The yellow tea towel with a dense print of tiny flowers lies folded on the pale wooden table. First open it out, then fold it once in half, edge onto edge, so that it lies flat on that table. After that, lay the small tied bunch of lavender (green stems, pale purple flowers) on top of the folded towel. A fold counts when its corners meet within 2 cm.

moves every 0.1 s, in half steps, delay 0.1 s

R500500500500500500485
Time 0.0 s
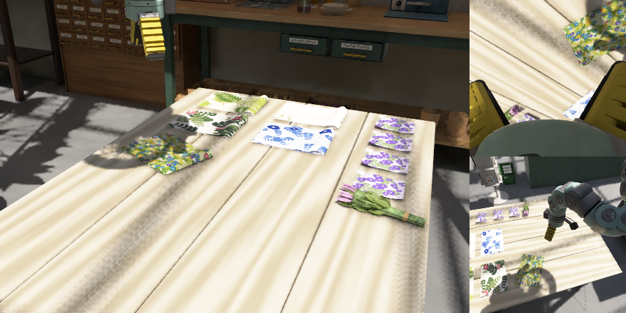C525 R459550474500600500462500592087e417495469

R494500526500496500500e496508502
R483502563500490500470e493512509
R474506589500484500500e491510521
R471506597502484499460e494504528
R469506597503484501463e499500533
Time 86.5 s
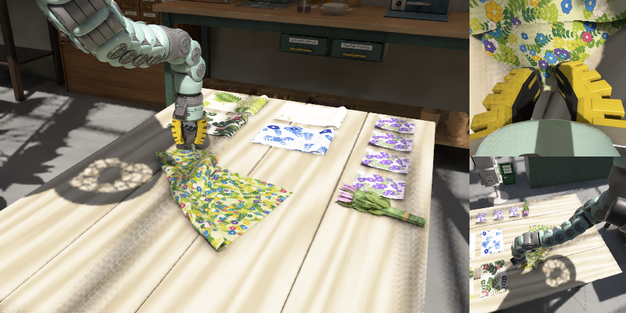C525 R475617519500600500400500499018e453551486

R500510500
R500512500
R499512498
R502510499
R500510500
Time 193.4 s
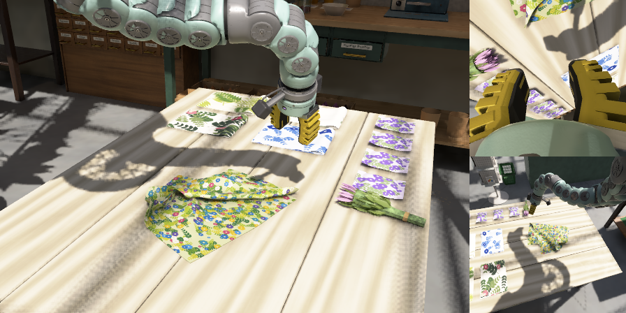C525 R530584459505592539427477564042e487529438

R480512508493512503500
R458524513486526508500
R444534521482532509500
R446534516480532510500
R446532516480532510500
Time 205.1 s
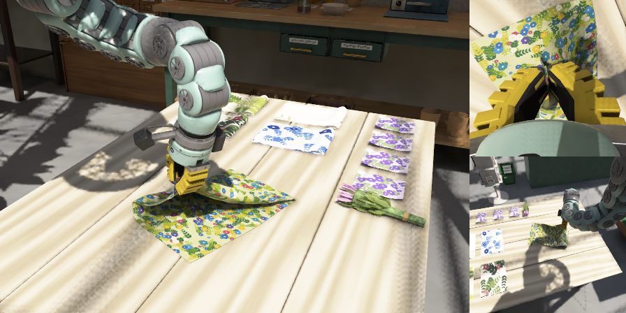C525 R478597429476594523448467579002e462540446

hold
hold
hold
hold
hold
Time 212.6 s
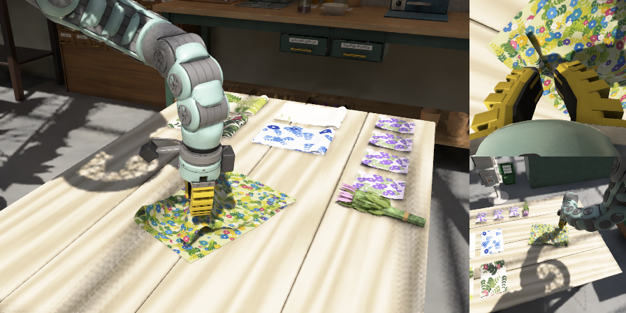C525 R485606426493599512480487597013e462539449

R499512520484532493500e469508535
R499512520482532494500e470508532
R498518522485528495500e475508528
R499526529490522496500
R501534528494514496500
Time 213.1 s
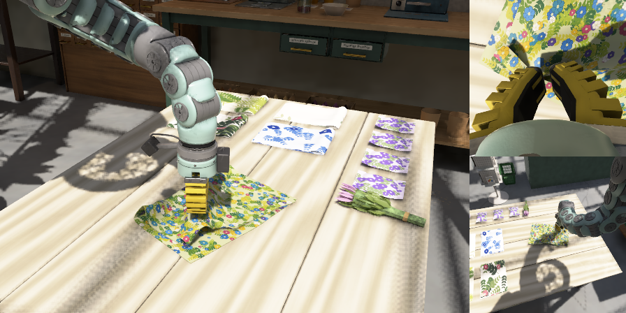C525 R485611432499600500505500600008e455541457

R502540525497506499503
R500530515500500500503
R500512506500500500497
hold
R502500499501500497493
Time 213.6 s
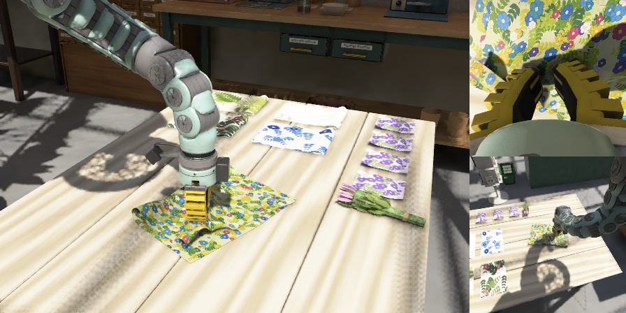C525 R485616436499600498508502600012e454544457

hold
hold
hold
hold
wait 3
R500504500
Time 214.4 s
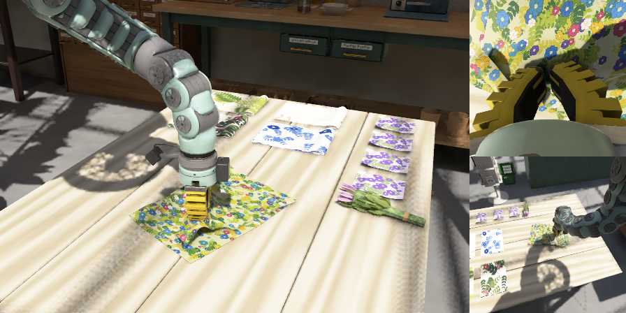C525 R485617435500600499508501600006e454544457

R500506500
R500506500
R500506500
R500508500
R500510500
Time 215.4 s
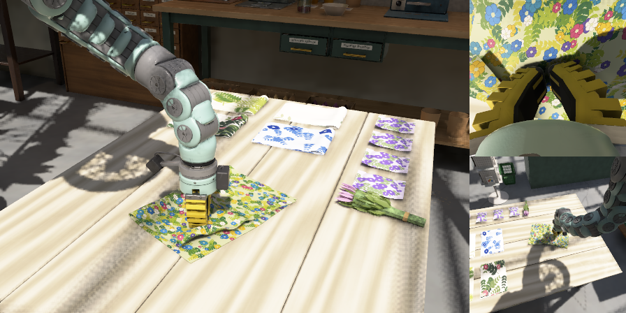C525 R485621435500600499508501600006e454547455

R501510502
R502510499
R500500500500500500497
hold
hold
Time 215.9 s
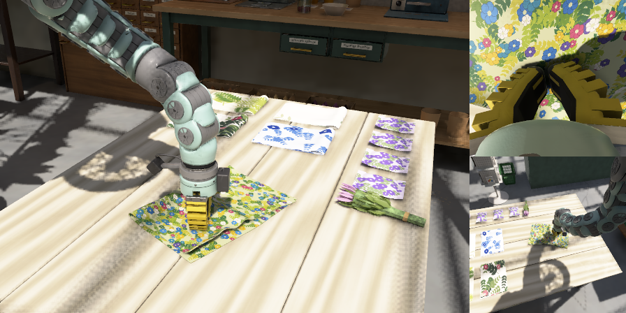C525 R485622436500600499508501600005e454548455

R500500500500500500507
hold
hold
hold
hold
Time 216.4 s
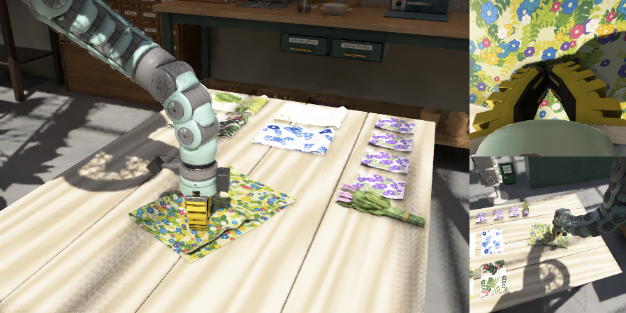C525 R485622436500600499508501600004e454548455

hold
R502502499
R501504497500500500508
R500504496
R499504492500500500517
R499504487
R498504484498500501526
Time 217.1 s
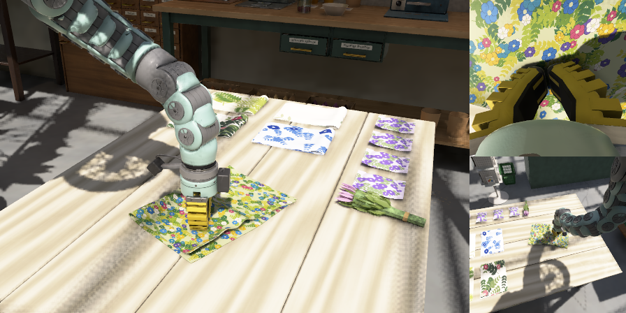C525 R485622435500600499508501600006e455548454

R497504486
R495504489500500500520
R496504491
R496506491500500500512
R496506491
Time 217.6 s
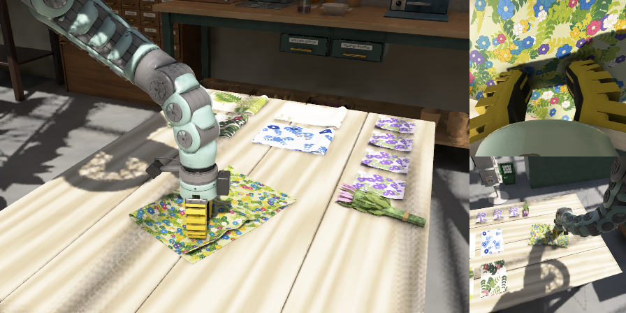C525 R485622431500600499508501600042e455548452

R496506491500500500509
R496506491
R494506492501500502510
R496508491
R496506491500498500510
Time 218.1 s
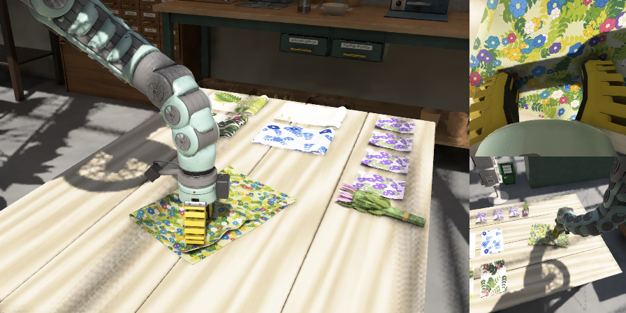C525 R485623429500600499508501600068e455549451

R497506488
R497508488500500500512
R500508489
R500508489
R499506492
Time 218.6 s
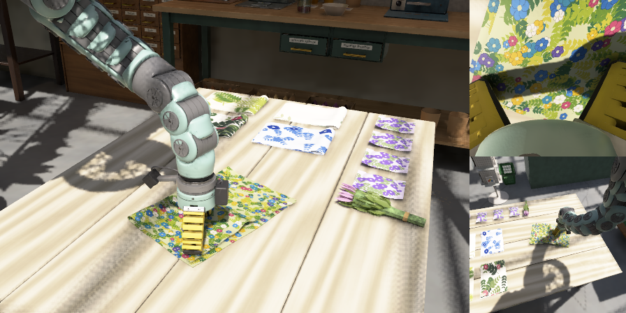C525 R484624426500600498508502600087e455551448

R500504496
hold
hold
R499494498
R499486498
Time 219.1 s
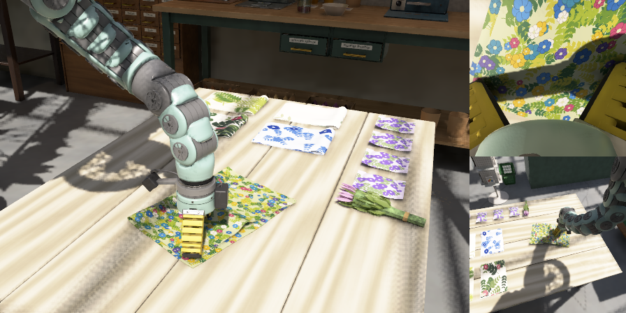C525 R484624425500600498508502600087e455551448

R500470500
R500454500
R499436498
R497432497
R499454498499500503500
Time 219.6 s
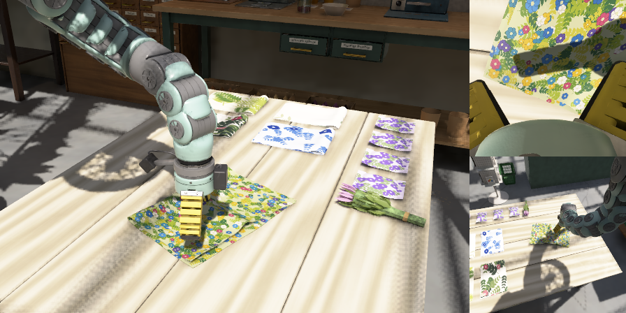C525 R484611425501600499508501600087e454544452

R500484500
hold
hold
R502500514500484500487
R505500528500470500475
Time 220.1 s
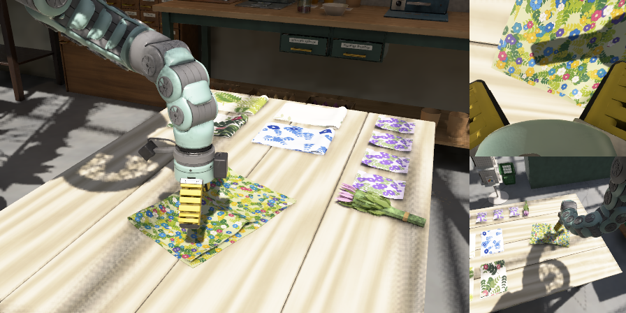C525 R484609427500600498501502600087e454543453

R505500537500462500500
R505500533500462500464e496496517
R505502533502462499500
R507502534502462499465
R506500534500462500500
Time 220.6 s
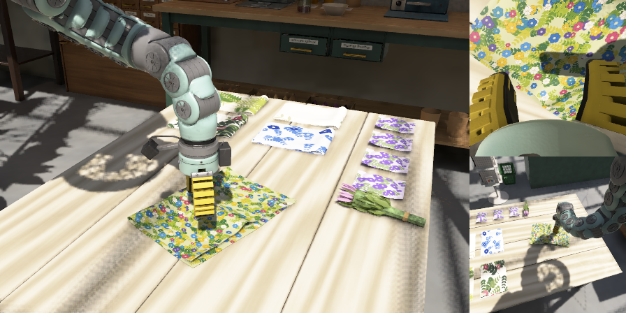C525 R486609435500600499471501596056e453543457

R506500534500464500468
R505500533500464500500
R506502530502462499473
R505502528502462499500
R504504526500464500485
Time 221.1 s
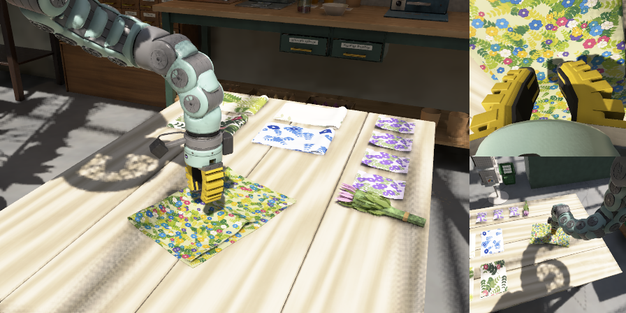C525 R487609443500600500441500580014e451543460

R506508530500468500500
R507516532500474500500
R506528530
R505534524502496499500
R502526514502500499500
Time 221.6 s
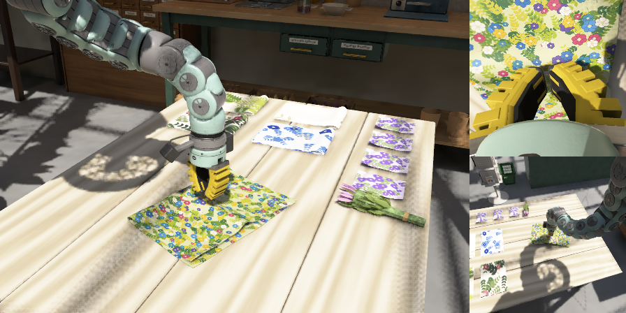C525 R489615450500600499427500568005e452546460

hold
hold
hold
hold
R500504500
R500506500
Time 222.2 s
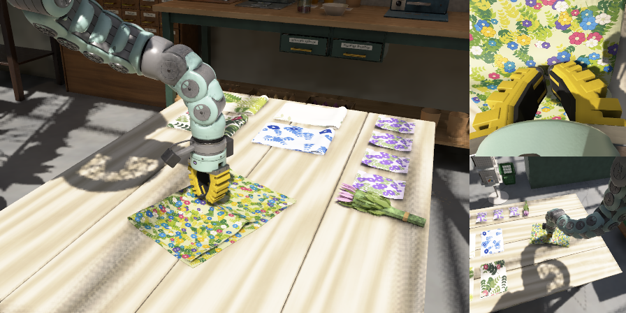C525 R489617451500600500427500568005e452547460

R500506500
R500506500
R500510500
R498512501
R498510501
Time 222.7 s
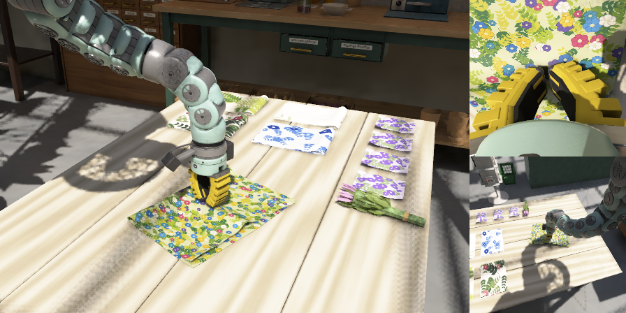C525 R489619451500600500427500568005e452548459

R500510500
R502510499
R500512500
R500512500
R500512500
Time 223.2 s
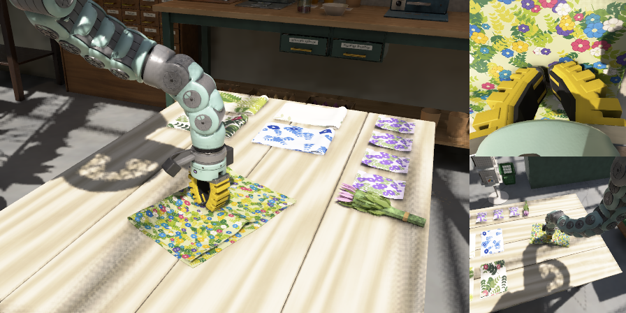C525 R489622451500600500427500568005e452549458

R501510502
R500500500
hold
hold
hold
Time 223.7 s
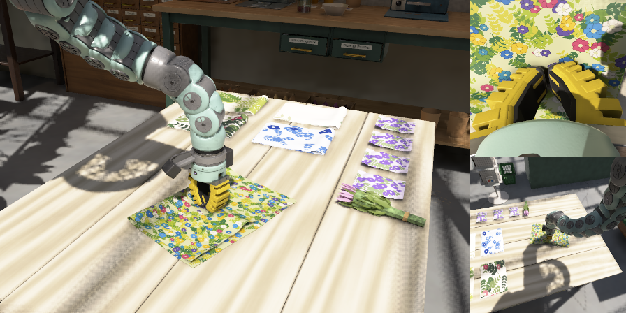C525 R489622451500600500427500568005e453549458

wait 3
R500502500
R498504501500500500508
R495504504
R492504508500500500517
R490504508
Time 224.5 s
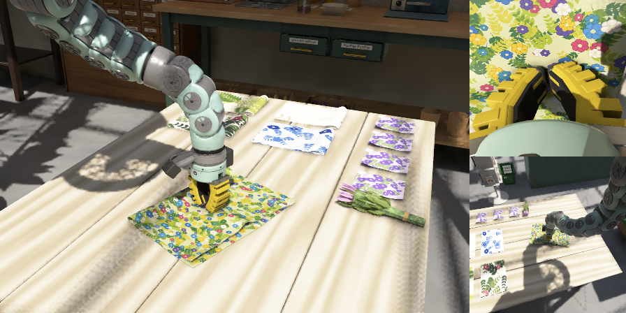C525 R488622451500600499427501569010e452549458

R489504509502500499520
R488504507
R487506510500500500512
R487506510
R486506508501500502509
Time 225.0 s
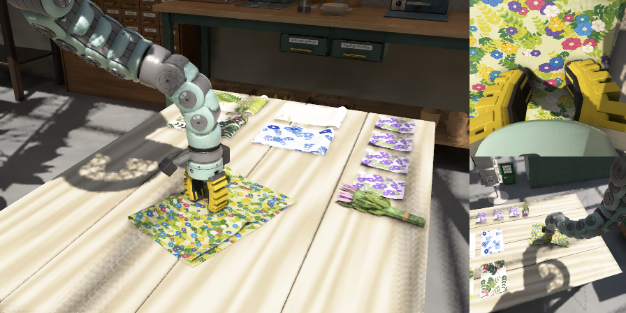C525 R487622453501600500427501569039e450549460

R484506509501500502500
R487506510501500502510
R487506510
R489508509500500500511
R487508510
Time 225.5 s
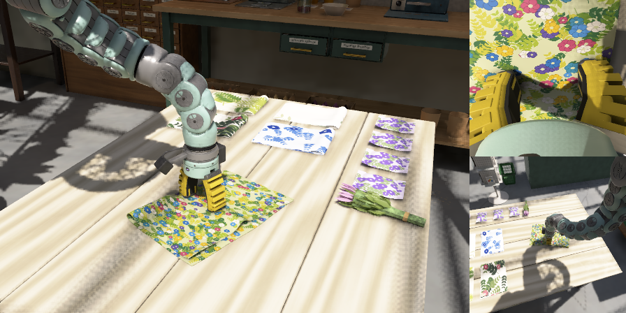C525 R484622455501600500428501569063e448549461

R488506507500498500511
R488508507
R492506508500500500512
R492506508
R490508508
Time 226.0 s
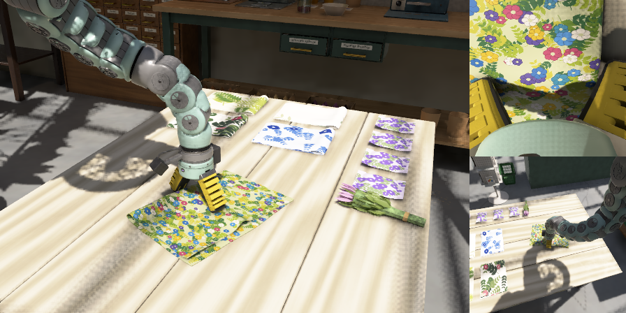C525 R482624457501600500427501569087e446549462

R493508505
R499506503
hold
hold
hold
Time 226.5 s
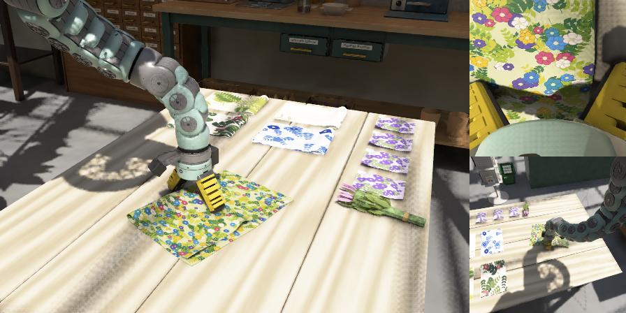C525 R481625458501600500427501569087e446550462

R500494500
R499484498
R499468498
R500454500
R499436498499500503500
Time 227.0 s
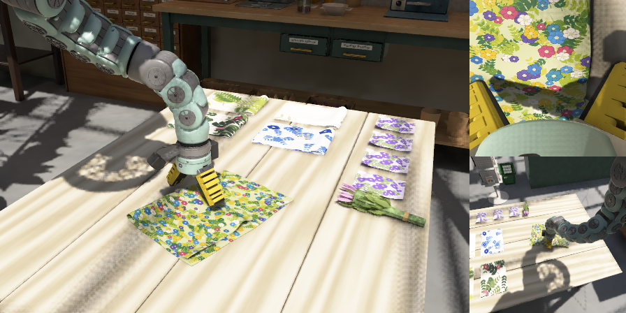C525 R481619458501600500427501569087e444547464

R500430496
R499452498
hold
hold
hold
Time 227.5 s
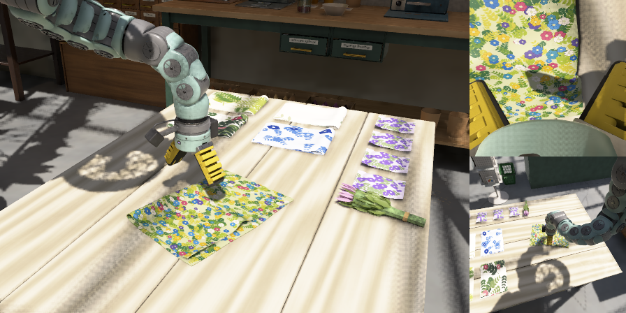C525 R481609458501600500427500569087e443541467

R502498499
R500490500e503486503
R500474500e501470502
R500458500e501456502
R502448499e498452501
R500448500e499452503
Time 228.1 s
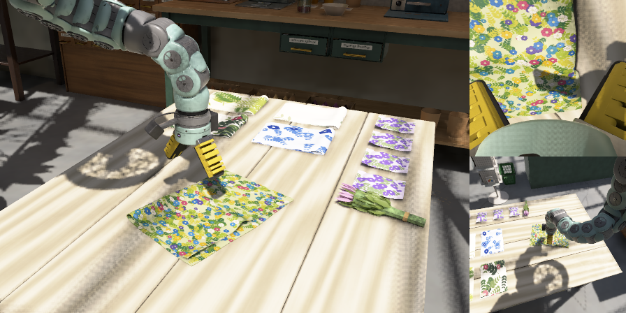C525 R481601458501600500427500569087e443533467

R500454500e498456501
R500468500e501464497
R500484500e501478497
hold
hold
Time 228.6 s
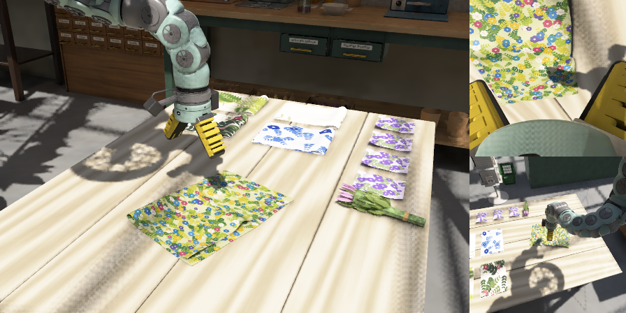C525 R481594458500600500427500569087e443526467

hold
hold
R485522465500500506469
R469544431499500513460
R460556408499500518460
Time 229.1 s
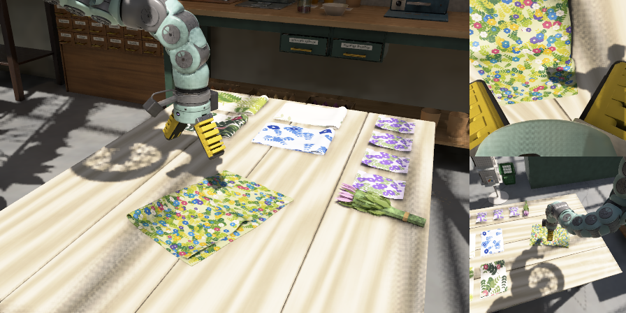C525 R479597453497600500427498569087e444530463

R463556416501500517460
R469556424
R472556438499500498460
R480552456500500485460
R487546475501500476460
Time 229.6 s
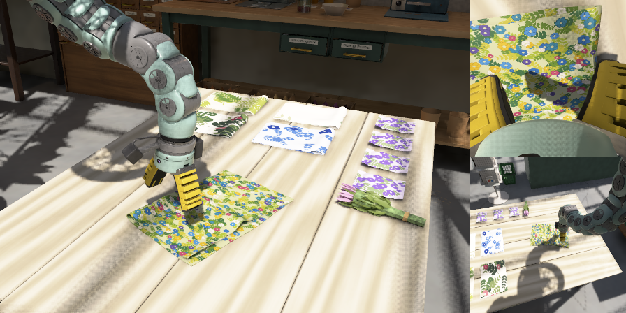C525 R471612433490599500428493569067e442540450

R494528492499500481460
R500510500498500490460
R503500501498500496460
hold
hold
